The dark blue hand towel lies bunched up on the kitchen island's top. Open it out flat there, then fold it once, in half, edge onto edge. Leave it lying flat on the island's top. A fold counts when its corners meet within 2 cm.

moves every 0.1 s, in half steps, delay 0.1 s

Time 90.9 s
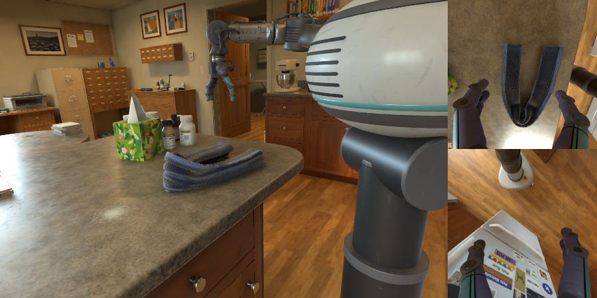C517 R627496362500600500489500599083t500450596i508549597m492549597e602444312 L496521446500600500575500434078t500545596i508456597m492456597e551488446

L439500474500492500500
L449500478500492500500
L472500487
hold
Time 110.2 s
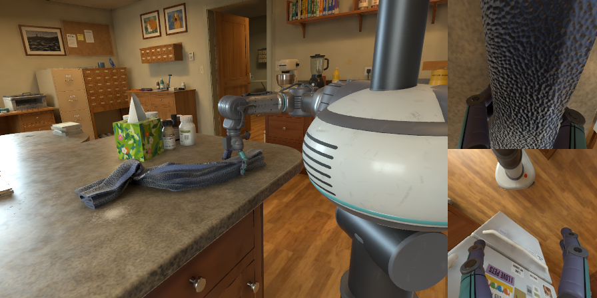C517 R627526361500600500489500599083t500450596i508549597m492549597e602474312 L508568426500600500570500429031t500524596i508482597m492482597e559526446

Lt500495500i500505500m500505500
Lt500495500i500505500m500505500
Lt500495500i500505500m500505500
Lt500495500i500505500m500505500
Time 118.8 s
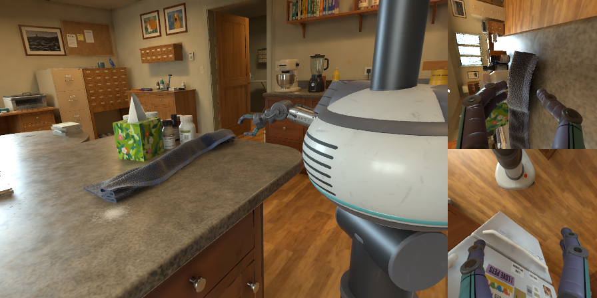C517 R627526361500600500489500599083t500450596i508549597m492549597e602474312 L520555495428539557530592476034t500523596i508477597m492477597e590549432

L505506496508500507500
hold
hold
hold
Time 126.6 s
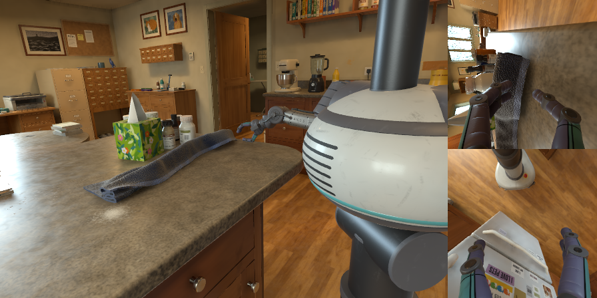C517 R627526361500600500489500599083t500450596i508549597m492549597e602474312 L518563500428547551539588473025t500518594i508482598m492482598e586546436

Lt500501501
Li500500499
hold
Lm500500499
hold
Lt500502500i500498500m500498499
L498500501501498502500t500505501i500495500m500494500
L495500503503498505500t500508501i500492500m500491500
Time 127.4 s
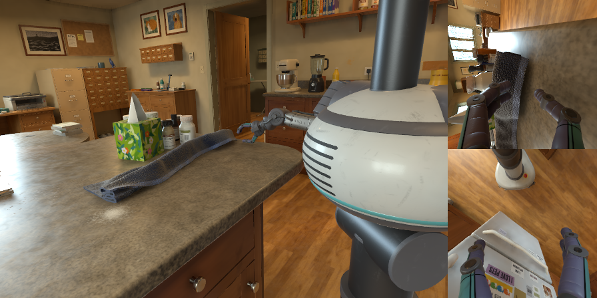C517 R627526361500600500489500599083t500450596i508549597m492549597e602474312 L518563500428547551538588473028t500520595i508481597m492481597e586546436

L491500504505496506500t500508500i500492500m500492500
L487500506506494508500t500505500
L487502506504494509500
L487500506504494509500
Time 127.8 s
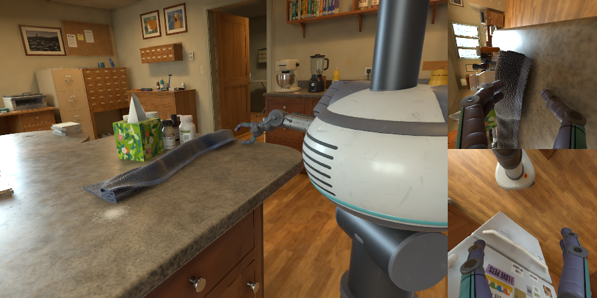C517 R627526361500600500489500599083t500450596i508549597m492549597e602474312 L516563501424541550534591478044t500528596i508473597m492473597e583548436

L487500506506494508500
L486500507506496508500
L486502507503496507500
L486500507503496505500
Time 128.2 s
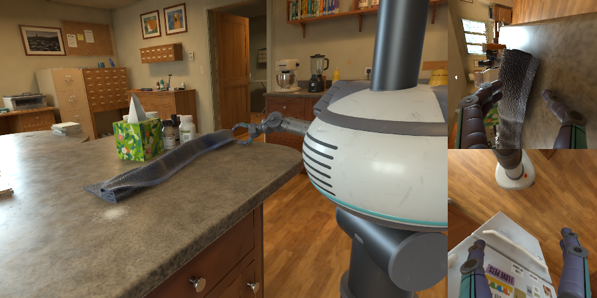C517 R627526361500600500489500599083t500450596i508549597m492549597e602474312 L513563502419534548529594482045t500529596i508472597m492472597e580551436

L484500508
L482500509
L480500510
L480500510
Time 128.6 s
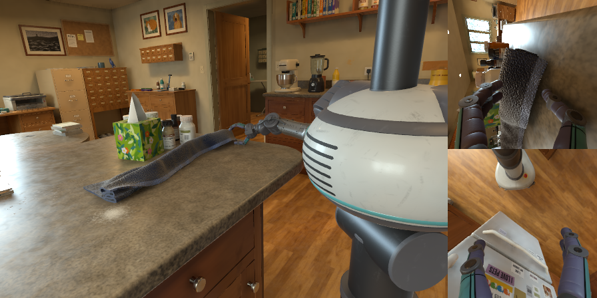C517 R627526361500600500489500599083t500450596i508549597m492549597e602474312 L510563504418532547528595484045t500529596i508472597m492472597e575551438

L485502510
L490500507
L495500503t500501500
hold
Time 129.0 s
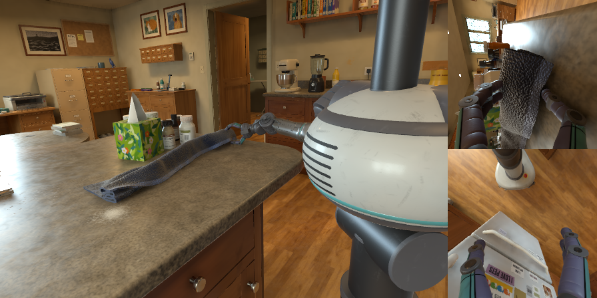C517 R627526361500600500489500599083t500450596i508549597m492549597e602474312 L507563506418533548528595484045t500528596i508472597m492472597e572550439

hold
L500498500t500499500i500502500m500502500
L500494500t500495500i500503500m500504500
L500494500t500487498i500510499m500510499
L502494499t500480495i500515497m500515497
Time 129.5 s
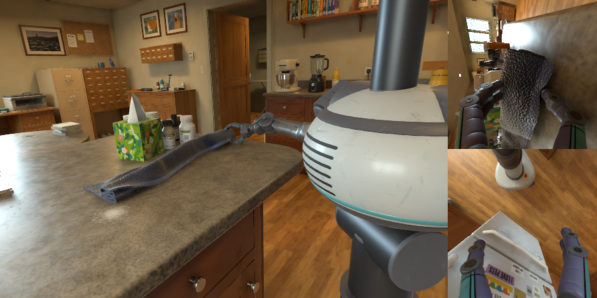C517 R627526362500600500489500599083t500450596i508549597m492549597e602474312 L507563506418533548528595483040t500525596i508474597m492475597e573549439

L502494499t500480493i500517496m500517496
L501494497t500484494i500515496m500515496
L501494497t500491497i500510498m500510498
L502494499t500498501i500505500m500505500
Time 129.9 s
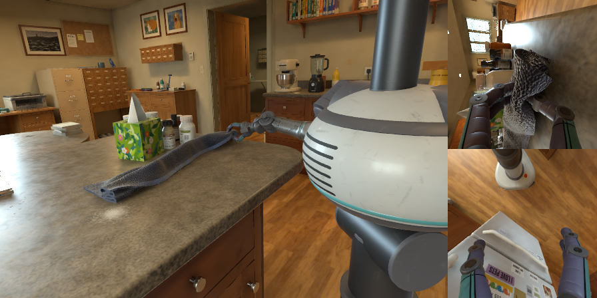C517 R627526362500600500489500599083t500450596i508549597m492549597e602474312 L507562505418532547528595483005t500506591i508490594m492490594e573549439

Lt500500502i500502501m500502501
Lt500501502
Li500501500m500501500
Lt500501501m500501500
Lt500501501i500500501
Lt500501501m500500501
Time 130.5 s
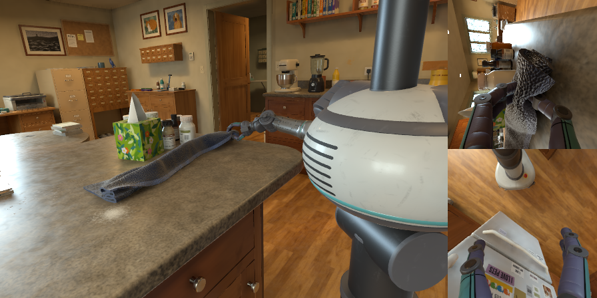C517 R627526361500600500489500599083t500450596i508549597m492549597e602474312 L507561506418532548528595483010t500510595i508490597m492489597e574549439

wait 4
Lt500497499i500503499m500503499
Lt500491496i500507497m500508497
Lt500485493i500512495m500512495
Lt500484491i500513494m500513494
L502496499499502498500
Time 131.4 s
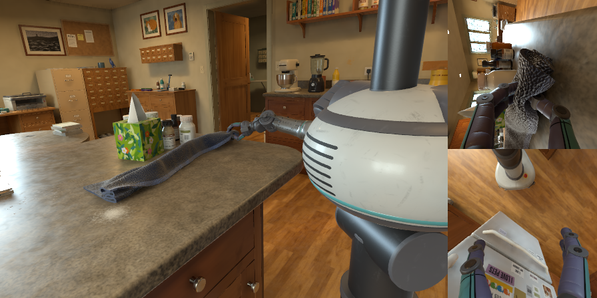C517 R627526361500600500489500599083t500450596i508549597m492549597e602474312 L507561506418532548528595483003t500507594i508492596m492492596e574549439

L505490496497502495500m500513494
L509480491496502491500t500485492
L515472486494504487500e526476503
L519466484490504485500
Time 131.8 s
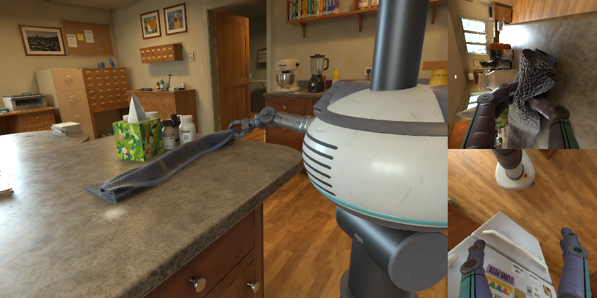C517 R627526362500600500489500599083t500450596i508549597m492549597e602474312 L509558504421539548533592480003t500507594i508493596m492493596e578545440

L521464483490504483500i500512494
L519466484490504485500
L514472487491504486500t500485491
L509480491495504489500
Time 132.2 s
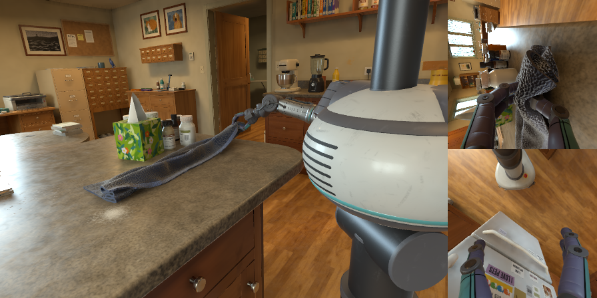C517 R627526361500600500489500599083t500450596i508549597m492549597e602474312 L513551501428551547543586472003t500507595i508493595m492493596e582539440

L505490496
hold
hold
hold
L511488490496502495500
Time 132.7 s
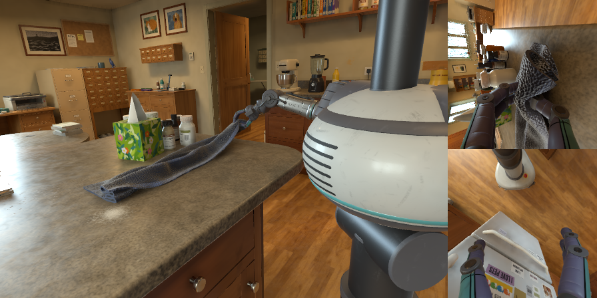C517 R627526361500600500489500599083t500450596i508549597m492549597e602474312 L514550500430553548545585471003t500507595i508493595m492493596e582538441

L523476478491502491500
L535464467488504484500
L543456461484506481500
L547452459483508479500i500512495e522476494
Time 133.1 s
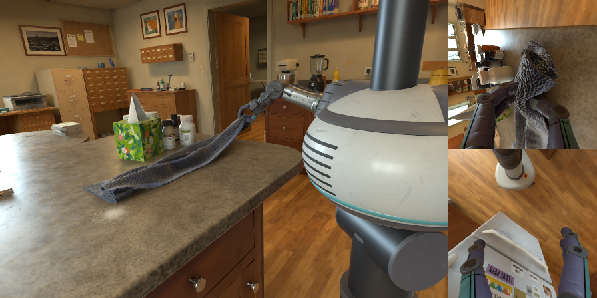C517 R627526362500600500489500599083t500450596i508549597m492549597e602474312 L521543494437564544552577463003t500507595i508493595m492493595e587533439

L544454459483506479500
L539460466487506482500
L528470475489504486500
L515484486
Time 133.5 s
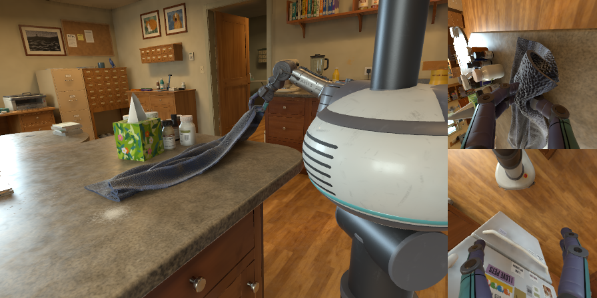C517 R627526361500600500489500599083t500450596i508549597m492549597e602474312 L530535487448576540559565453003t500507595i508494595m492493595e590528439

hold
Lt500484491
hold
hold
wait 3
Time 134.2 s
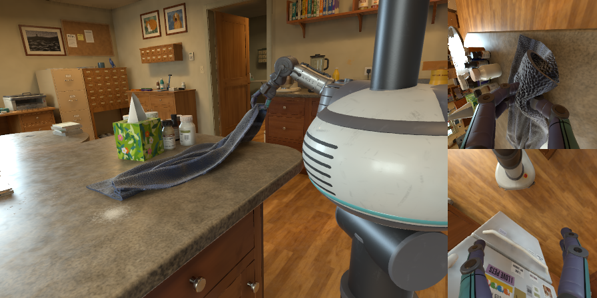C517 R627526361500600500489500599083t500450596i508549597m492549597e602474312 L530534486449577539560564452003t500507595i508494595m492493595e590528438

L510510489504500503500
L524522475507500505500
L537534462509502509500
L543544455510502511500e554552445
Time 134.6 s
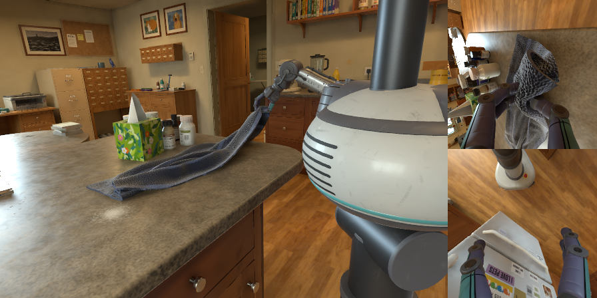C517 R627526362500600500489500599083t500450596i508549597m492549597e602474312 L535539481446573543557569455003t500507595i508494595m492493595e597532433

L541550456510500511500e549560436
L536552460510500511500e539558434
L529550468508500512500e529552437
L524546475508500512500e519548442
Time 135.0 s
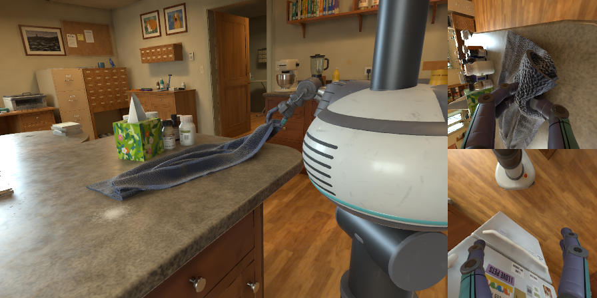C517 R627526361500600500489500599083t500450596i508549597m492549597e602474312 L542550473441565548551576460003t500507595i508493596m492493596e606545419

L519546480507500510500e511544446
L515546481507500510500e506542448
L513540485506500508500e502534454
L509530487504500505500
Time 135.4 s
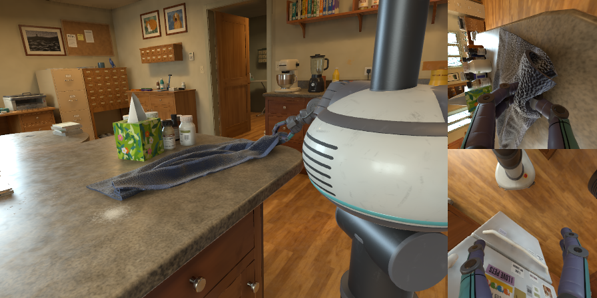C517 R627526361500600500489500599083t500450596i508549597m492549597e602474312 L546559469436557551545582464002t500507595i508493596m492493596e608553408

L504516494504500503500t500490494i500508496m500508496
Lt500500499i500499500m500499500
Lt500507501i500493501m500494501
Lt500508501i500493501m500493501
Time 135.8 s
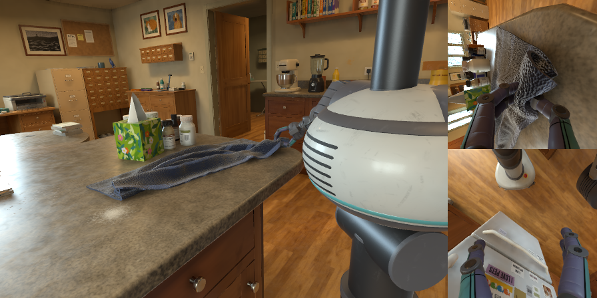C517 R627526361500600500489500599083t500450596i508549597m492549597e602474312 L546561469435556552544583465008t500509595i508491596m492490596e608555406

Lt500508501i500493501m500494501
Lt500504500i500497500m500497500
Lt500501500i500499500m500499500
Lt500499500
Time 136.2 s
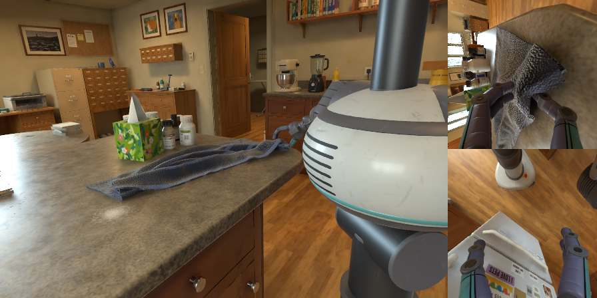C517 R627526361500600500489500599083t500450596i508549597m492549597e602474312 L546561469435556552544583465019t500515596i508485597m492486597e608555406

Li500501500m500501500
Lt500494498i500506498m500505498
Lt500489496i500509497m500509497
hold
Lt500496499i500503499m500504499
Lt500501501i500500501m500501501
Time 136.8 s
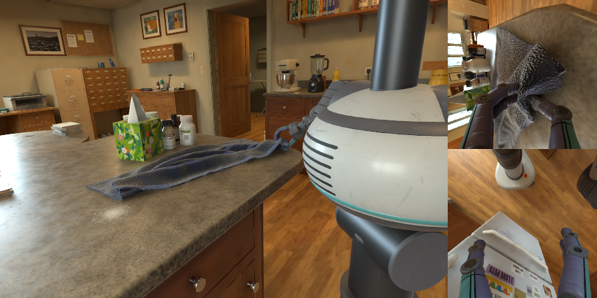C517 R627526361500600500489500599083t500450596i508549597m492549597e602474312 L546561469435556552544583465007t500509594i508491596m492491596e608555406

Lt500502501m500499501
Lt500502501i500499501
hold
Lt500501501m500499501
Lt500501501
Lt500504501i500496501m500497501
Lt500508501i500492501m500492501
Lt500509501i500490501m500490501
Lt500507500i500492500m500492500
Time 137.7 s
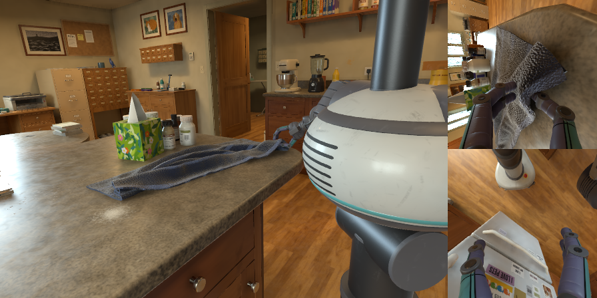C517 R627526361500600500489500599083t500450596i508549597m492549597e602474312 L546561469435556552544583465021t500517596i508485597m492485597e608555406

hold
hold
hold
L503500496499500498500
L514498489496498497500
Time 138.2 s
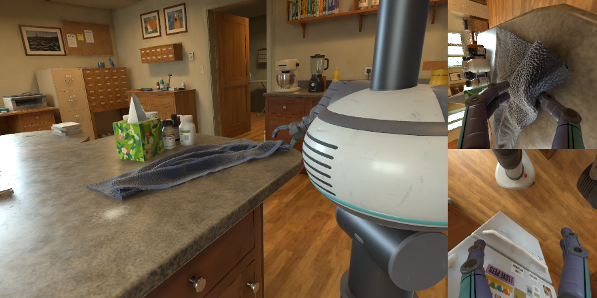C517 R627526361500600500489500599083t500450596i508549597m492549597e602474312 L546561468435556552544583465029t500521596i508480597m492480597e608555406

L527496482495498494500
L530496479494500492500
L528496480495500494500
L516498488
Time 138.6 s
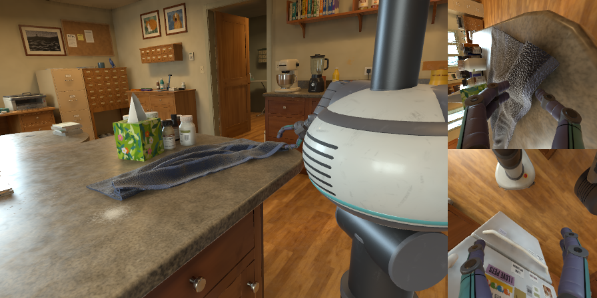C517 R627526361500600500489500599083t500450596i508549597m492549597e602474312 L552561465438561549548579462030t500521596i508480597m492480597e612551401

L505498496499500498500
L500500500
hold
hold
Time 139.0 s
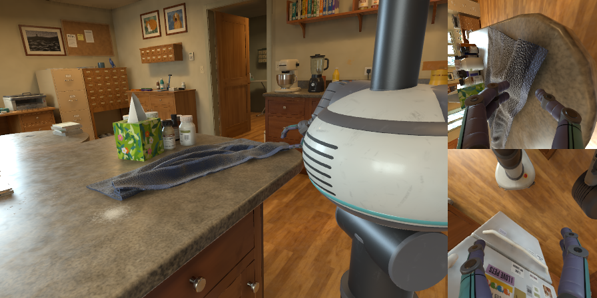C517 R627526361500600500489500599083t500450596i508549597m492549597e602474312 L553560464438562549549579462030t500521596i508480597m492480597e612551401

hold
hold
hold
L487478500494494487500t500498500i500502500m500502500e500480533
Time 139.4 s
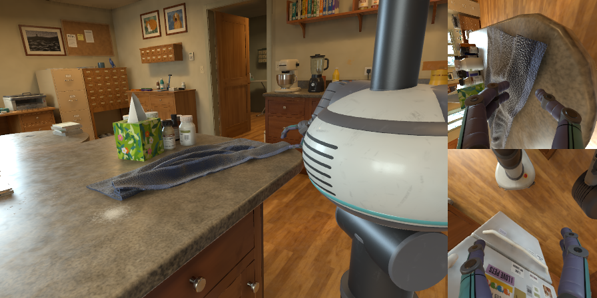C517 R627526361500600500489500599083t500450596i508549597m492549597e602474312 L553560464438562549549579462030t500521596i508480597m492480597e612551401

L471456501489488472500t500499500i500501500m500501500
L454438502484484457500t500494499i500505499m500505499
L441430497481480447500t500499500i500501500m500501500
L430442485488466452500t500498500i500502500m500502500e440404607
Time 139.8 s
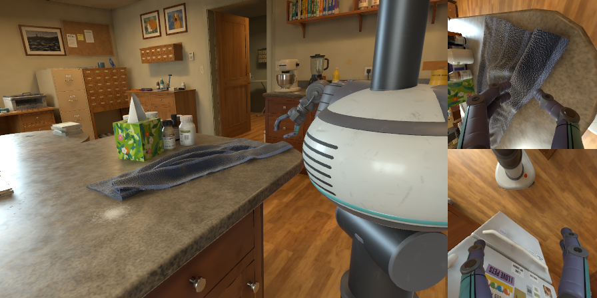C517 R627526362500600500489500599083t500450596i508549597m492549597e602474312 L545549464455582535573556461023t500517595i508483596m492483596e609532421

L426460476493452463500t500491497i500507498m500508498
L424476468497444470500t500499500i500501500m500501500
L421486460500440473500t500502501
L417490458500438473500
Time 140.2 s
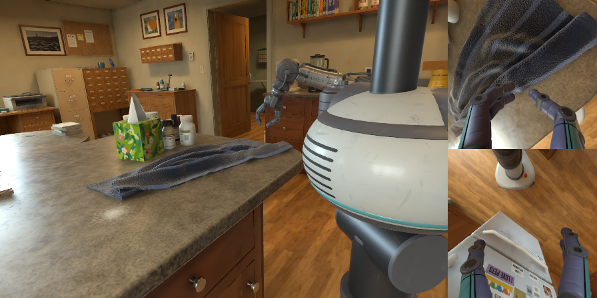C517 R627526361500600500489500599083t500450596i508549597m492549597e602475312 L529543457467593517594535494018t500515595i508485596m492485596e594520436

L417490458500438473500e405482548
L417492458500440473500e397490541
L419492457499440474500e386496531
L419494457499440474500
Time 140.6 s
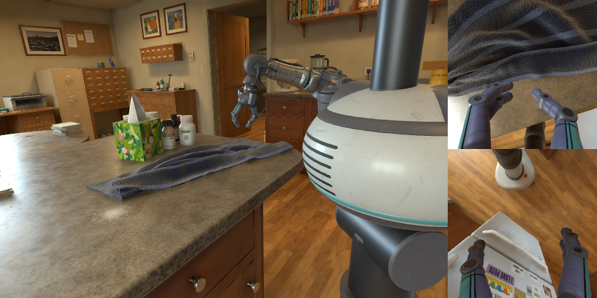C517 R627526362500600500489500599083t500450596i508549597m492549597e602474312 L511541448482598504592515537022t500517596i508484596m492484597e572517445

L420496454501438475500
L418498451503440479500
L417498447504440485500
L415500443508440498500
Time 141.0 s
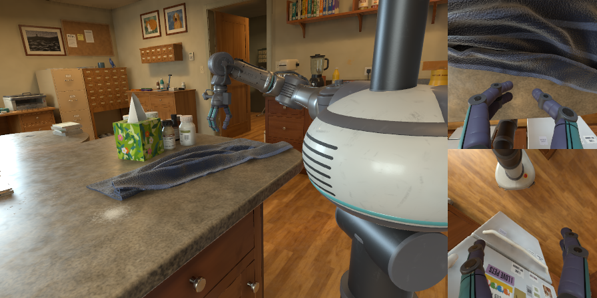C517 R627526362500600500489500599083t500450596i508549597m492549597e602474312 L494541437497600501568502574022t500517596i508484596m492484597e546521445

Re502500499 L412502438511442513500e425498474
L412504433512442521500e438492472
L414504433513442523500e441500471
L414508433510442522500
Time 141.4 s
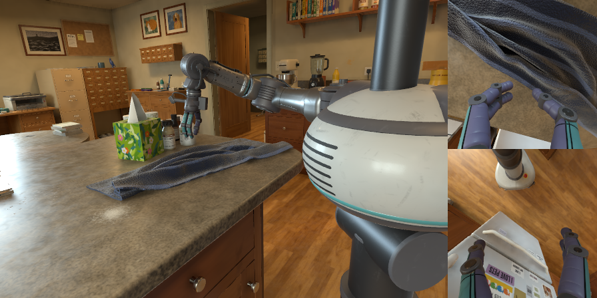C517 R627526361500600500489500599083t500450596i508549597m492549597e603474312 L475542424483598506530499595022t500517596i508484596m492484597e531521438

L413510431510444520500
L415510430512444521500
L416510432512442521500
L416510432512442521500
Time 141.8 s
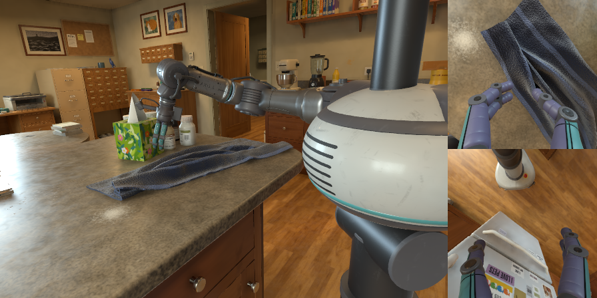C517 R627526361500600500489500599083t500450596i508549597m492549597e603474312 L456544409467594503488493599022t500517596i508484596m492484597e519521429

L418508435512444521500e452508446
L431506444509454518500
L449506458506466513500
L473504477503480507500
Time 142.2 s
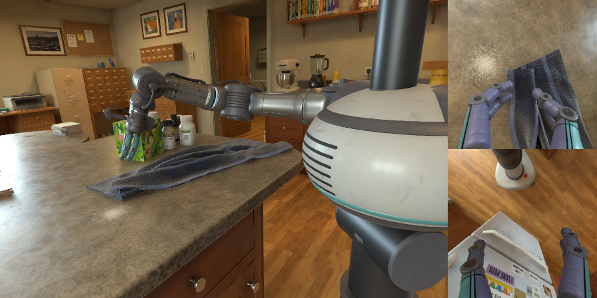C517 R627526361500600500489500599083t500450596i508549597m492549597e603474312 L441545397456590496457482589022t500517596i508484596m492484597e510522419

L492500493
L500500500
hold
L500500500500502500500
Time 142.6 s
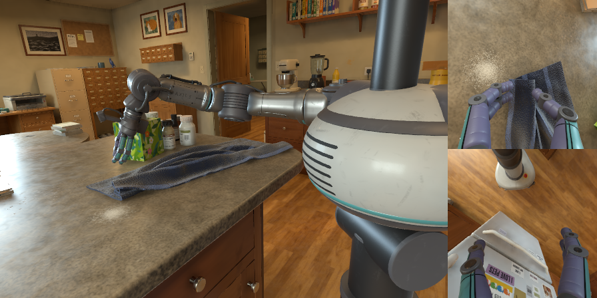C517 R627526361500600500489500599083t500450596i508549597m492549597e603474312 L440546396455589495455482587022t500517596i508484596m492484597e510522418

L500500500495514498500
L502500499488528497500
L502502499479540497500
L502504499473550495500
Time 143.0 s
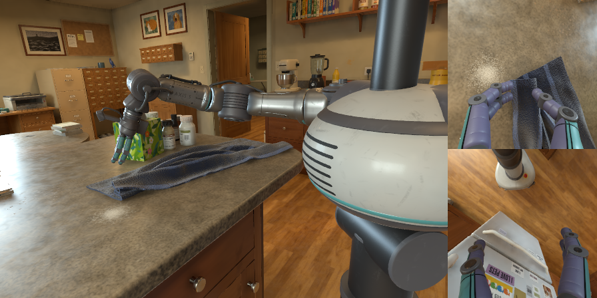C517 R627526361500600500489500599083t500450596i508549597m492549597e603474312 L440546396455589496471490595022t500517596i508484596m492484597e509522418

L501504497471556494500e496508497
L503502496471558494500
L503502496471558494500
L502502499472558493500
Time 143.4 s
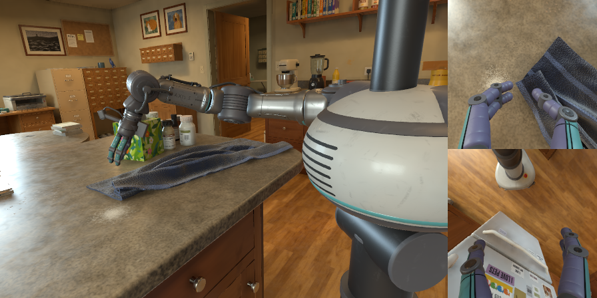C517 R627526361500600500489500599083t500450596i508549597m492549597e603474312 L441547396457590495513512598022t500517596i508484596m492484597e509523417

Re500498500 L502504499473558495500e498510496
L501504497471558496500
L501504497471556494500
L502504499471556494500
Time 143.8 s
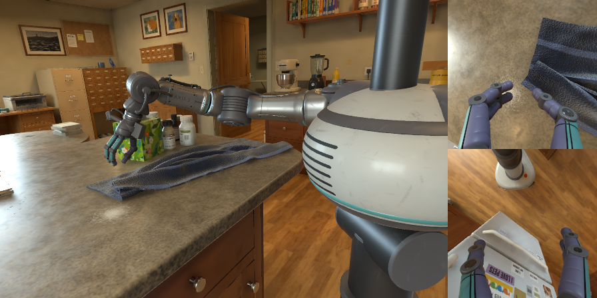C517 R627526361500600500489500599083t500450596i508549597m492549597e603474312 L441548395458591494552530580022t500517596i508484596m492484597e509524417

L502504499471558494500
L502504499471558496500t500501500i500499500m500499500e500512500
L501504497472558498500
L502508495472558502500m500499500e508504512
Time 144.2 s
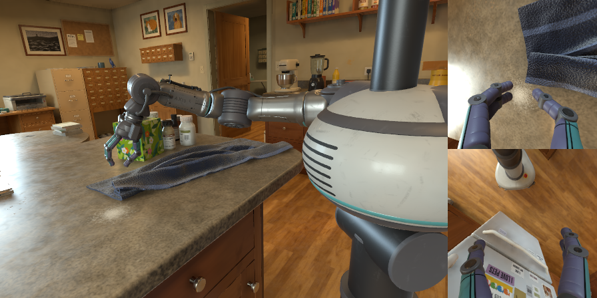C517 R627526361500600500489500599083t500450596i508549597m492549597e602475312 L441549395458590492580541543023t500518596i508483596m492484597e509526417

L503510496473558504500
L503510496473558504500
L501512497471558505500
L500512496471558505500
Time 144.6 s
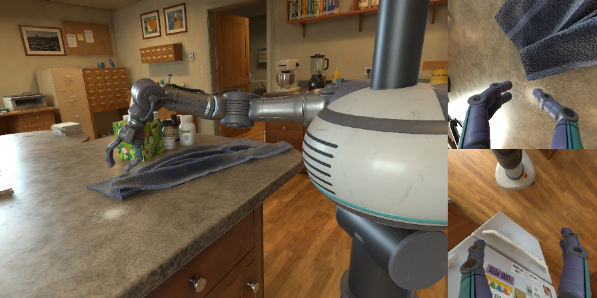C517 R627526361500600500489500599083t500450596i508549597m492549597e603474312 L442551394452587494588548497024t500518596i508483596m492483597e511527420

L501510497473558504500e504516503
L501510497473558504500e503518501
L500510496471558505500e502516499
L500510496471558505500
